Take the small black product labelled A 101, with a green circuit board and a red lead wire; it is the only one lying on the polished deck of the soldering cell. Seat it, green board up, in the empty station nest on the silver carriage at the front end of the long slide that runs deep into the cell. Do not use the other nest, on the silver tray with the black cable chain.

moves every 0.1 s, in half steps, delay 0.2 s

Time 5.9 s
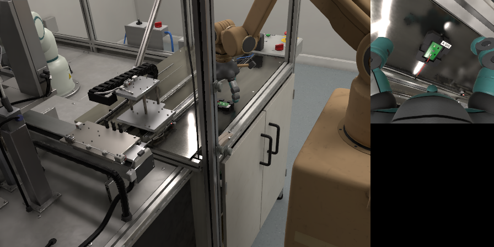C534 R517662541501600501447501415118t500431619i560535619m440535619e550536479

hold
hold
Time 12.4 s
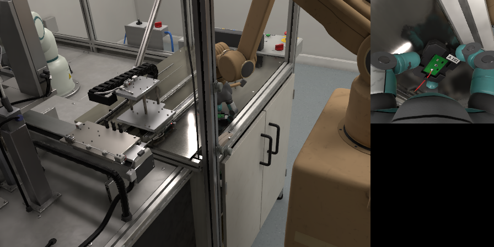C534 R510670521500600502487502401065t500469615i542524619m458524619e542537475

R513432483500502500500
R528418465
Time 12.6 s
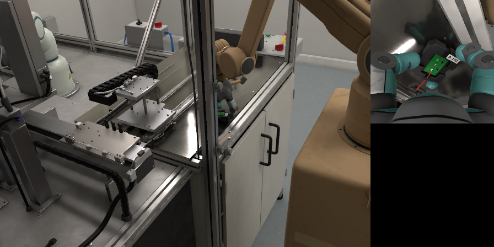C534 R510665520500600502487502401065t500469615i542524619m458524619e543533473

R539414450498502500500
R550422435498504498500
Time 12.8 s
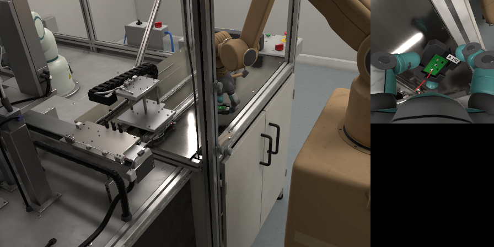C534 R514654516500600502486502401065t500469615i542524619m458524619e546524469

R554432427
R556438423498504498500
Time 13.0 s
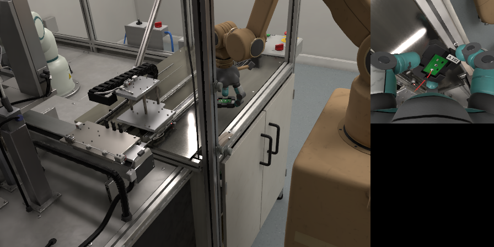C534 R518648510501600501485502401065t500469615i542524619m458524619e550515464

R556440421498504498500
R557444419498504498500
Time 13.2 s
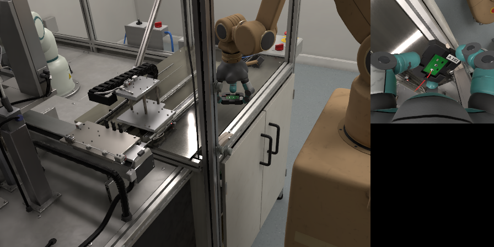C534 R524641502501600501483501401065t500469615i542524619m458524619e554508458

R553446415498504498500
R549450413498504498500
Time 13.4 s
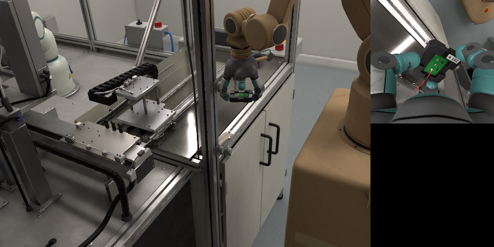C534 R531634491502600501481501402065t500469615i542524619m458524619e559501451

R547454408498504498500
R537458402498506498500
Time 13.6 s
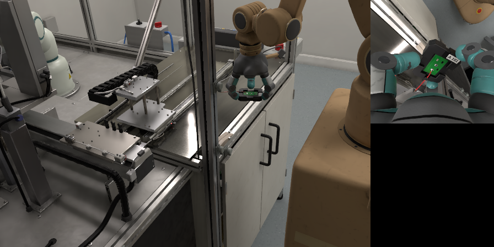C534 R535630484502600500480501402065t500469615i542524619m458524619e563495443

R526462397498506498500
R506470394500508500500
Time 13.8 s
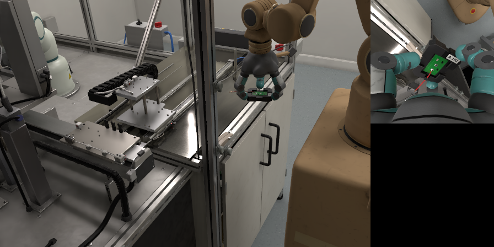C534 R539625473503600500478501402065t500469615i542524619m458524619e568490434

R484480395500508500500
R457488404500508500500
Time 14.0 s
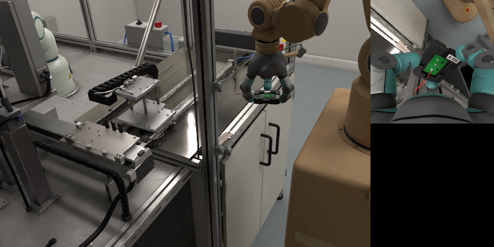C534 R540621459503600501475502403065t500469615i542524619m458524619e572487425

R433494414500510502500
R414498429500510504500
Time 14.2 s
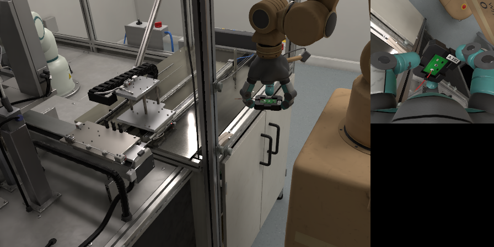C534 R535620449504600501472502404065t500469615i542524619m458524619e573486420

R401500440500510504500
R392502454500510504500
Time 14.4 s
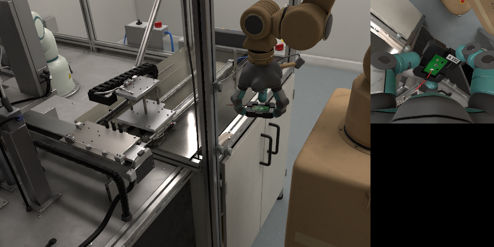C534 R525620442503600502468503405065t500469615i542524619m458524619e571486417

R388502466498508502500
R385504478498508502500
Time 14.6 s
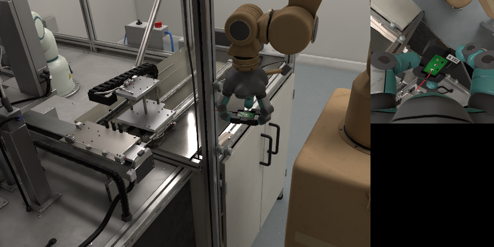C534 R514620437502600502465503407065t500469615i542524619m458524619e566487416

R383504488500508504500
R382506498500508504500
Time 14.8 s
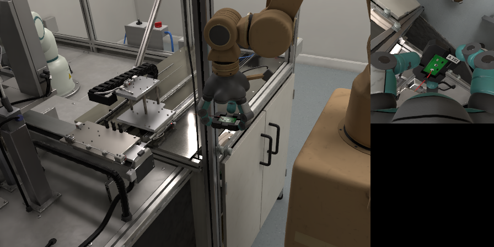C534 R502621435502600502462503408065t500469615i542524619m458524619e559489416

R384506506500508502500
R383506514500506502500
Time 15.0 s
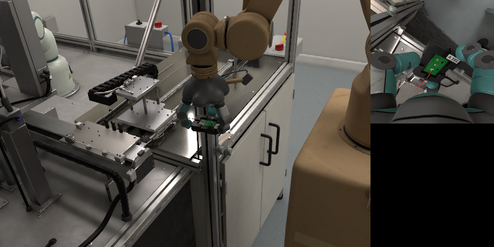C534 R493621435502600502460503409065t500469615i542524619m458524619e553492417

R385506520500506502500
R386506526500506502500
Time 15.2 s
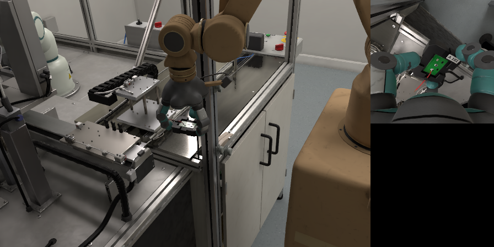C534 R477622437502600503457503410065t500469615i542524619m458524619e546495418

R386506530500506502500
R388508536500506502500
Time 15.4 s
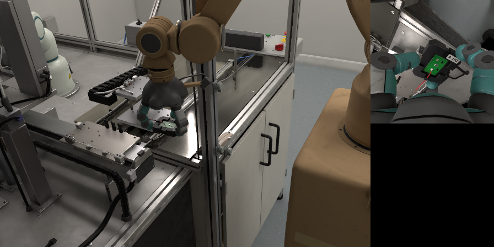C534 R466622440502600502455503411065t500469615i542524619m458524619e539499419

R390508540500504502500
R392508542500504502500
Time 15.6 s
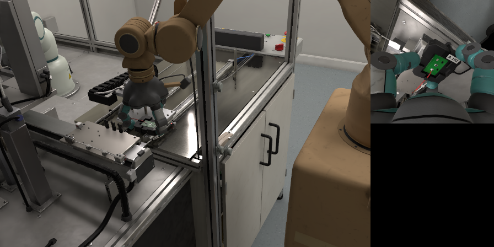C534 R454623444502600502453503412065t500469615i542524619m458524619e533504421

R391508544500506502500
R393508546500506502500
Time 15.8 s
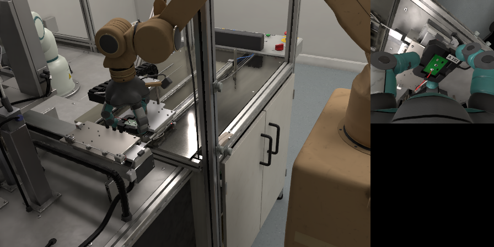C534 R445624447502600502452503412065t500469615i542524619m458524619e527510424

R395510548500506502500
R399516547500504502500
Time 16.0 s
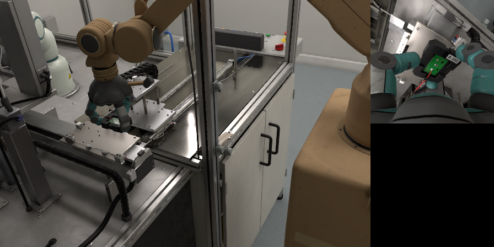C534 R434624452502600502450503413065t500469615i542524619m458524619e521518426

R407522545500504502500
R426526538
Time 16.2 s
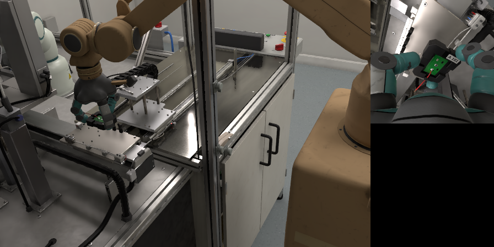C534 R423626457502600502449502414065t500469615i542524619m458524619e515527429

R444526531
R465520522
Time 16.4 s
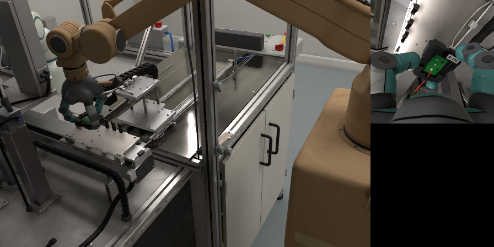C534 R414629461502600501448502415065t500469615i542524619m458524619e510537431

R481516513
R492510506
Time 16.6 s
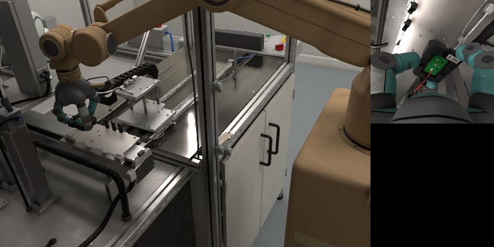C534 R411631463502600501448502415065t500469615i542524619m458524619e508543432

R498502502
hold
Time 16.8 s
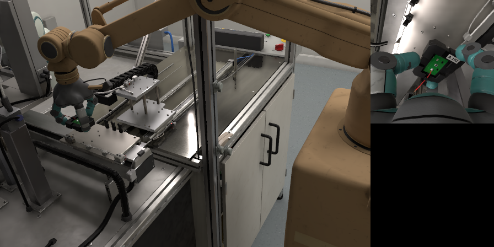C534 R410632464502600501448502415065t500469615i542524619m458524619e507545432

hold
hold
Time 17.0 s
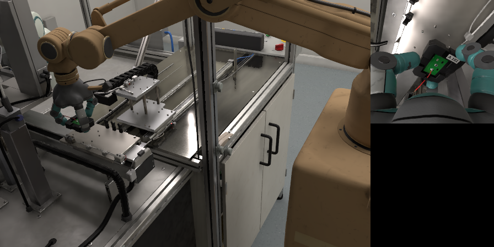C534 R410632464501600502448502415065t500469615i542524619m458524619e507545432

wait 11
R502508502502500500500
R504518504502500498500
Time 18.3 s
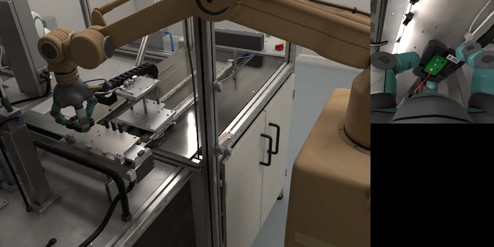C534 R410632464501600502448502415065t500469615i542524619m458524619e507545432

R506524506502500498500
R508526506504498498500
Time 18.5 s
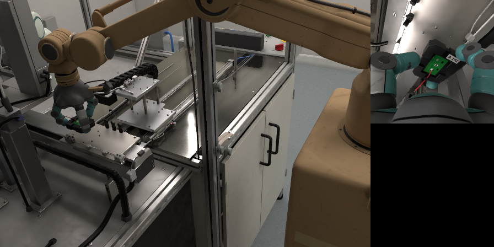C534 R410635465502600503448503415065t500469615i542524619m458524619e507546433

R506526504
R502522500
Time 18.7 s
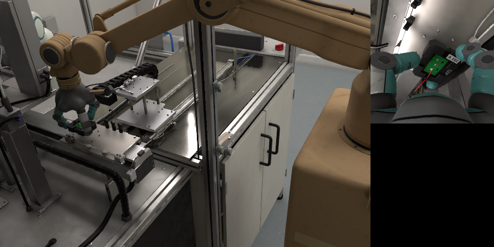C534 R411637465502600504448504415065t500469615i542524619m458524619e506548433

R502518500
R502514500
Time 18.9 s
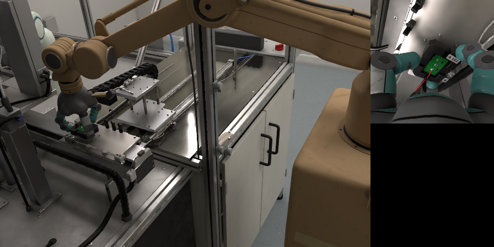C534 R411640465502600504448505414065t500469615i542524619m458524619e506549433

R502508500
R500504500
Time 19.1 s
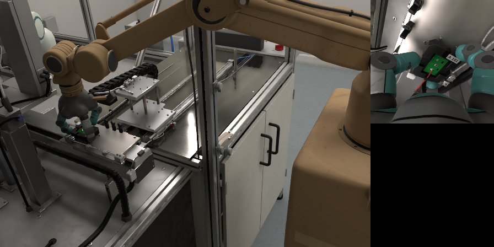C534 R411642465503600504448505414065t500469615i542524619m458524619e506550433

hold
hold
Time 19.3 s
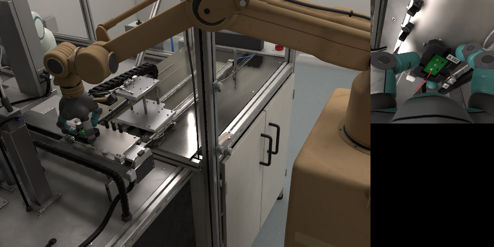C534 R411642465502600504448505414065t500469615i542524619m458524619e506550433

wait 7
Rt500499500i479488492m521488492
Rt500493503i485491496m515491496
Rt500482505i498499500m502499500
Rt500476504i507504500m493504500
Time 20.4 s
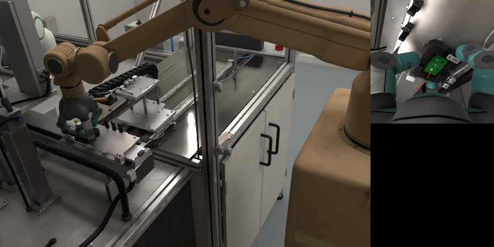C534 R411642465502600504448505414067t500466616i542524619m458524619e506551433

Rt500479502i508505500m492505500
Ri508505500m492505500
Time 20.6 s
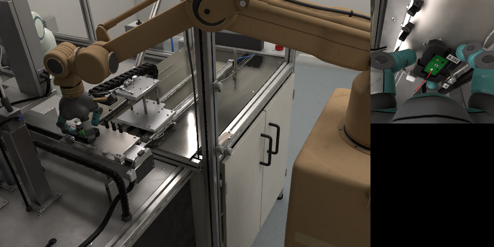C534 R411642465502600504448505414076t500455619i544525620m456525620e506551433

Rt500494500i505503500m495503500
Ri502501500m498501500
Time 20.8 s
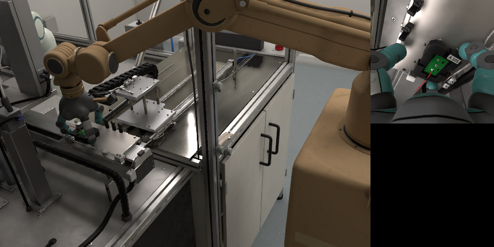C534 R411642465502600504448505414091t500444619i549528620m451528620e506551433

hold
R500490500
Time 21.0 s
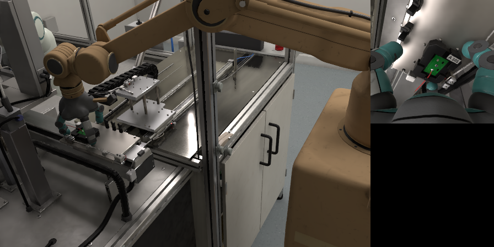C534 R411642465503600504448505414095t500442619i551529620m450529620e506551433

R502478500i499500500
R502458500
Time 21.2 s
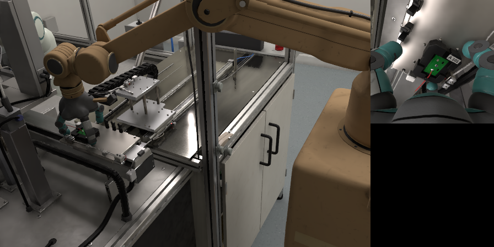C534 R411641465503600504448505414095t500442620i551529620m450529620e506550433

R504440498
R516430493
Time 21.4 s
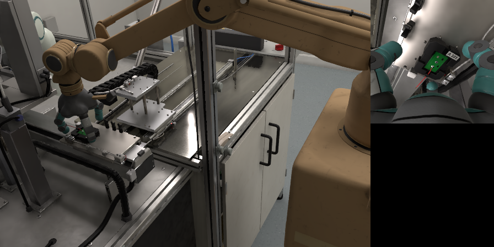C534 R411637465503600504448505414095t500442620i550529620m450529620e506548433

R531428486
R547436479
